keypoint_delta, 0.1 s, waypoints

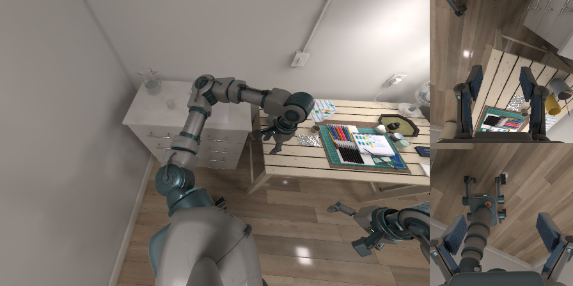R 417 534 3, 0 100 0, 57 0 -82, 96. L 224 513 285, -1 100 2, -22 -2 98, 55. Base. Head 55 60. Camera 1596, 0 87 50, 100 0 0

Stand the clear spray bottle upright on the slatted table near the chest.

R499500500501500501501500501 L500500500499500501499500501 B460527660 E499500
